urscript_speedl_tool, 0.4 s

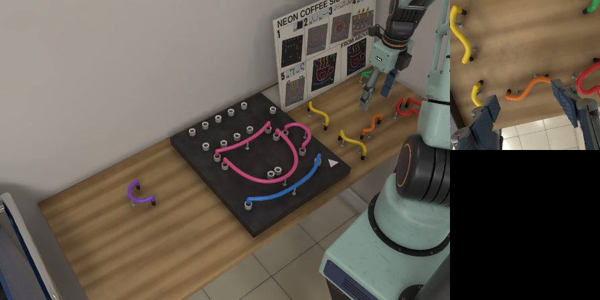R 422 811 921, 0 100 0, 80 0 60, 80. Base. Camera 1695, 0 75 67, 100 0 0

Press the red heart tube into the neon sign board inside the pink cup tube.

speedl(in_tool([-0.035, 0.068, 0.005, 0.01, 0.00, -0.66]), a=5)
rq_move(131)
set_base([0.000, 0.000, 0.000])
